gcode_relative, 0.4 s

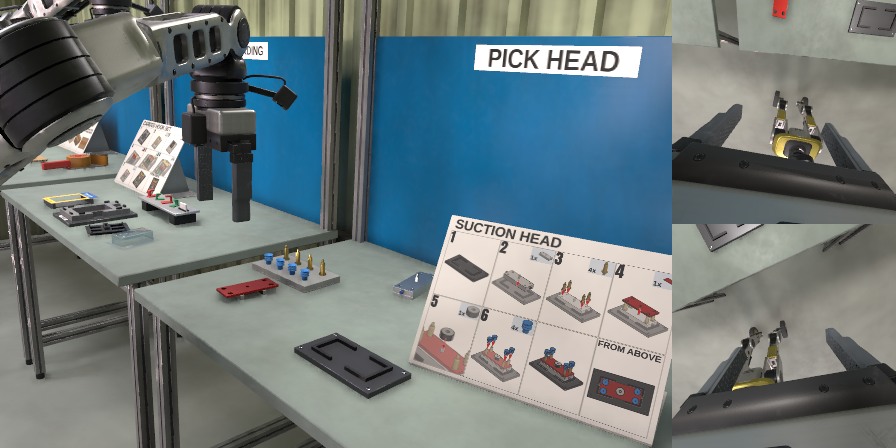R 380 -280 377, 0 0 -100, 0 -100 0, 110. L 364 173 496, 0 0 -100, 0 -100 0, 110. Base. Camera 91 -989 563, 53 80 -27, 84 -54 3

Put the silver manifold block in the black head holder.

T1 G91 G1 X-0.3 Y-0.2 Z-0.5
M100 (base) 16.9 -0.4 -2.1
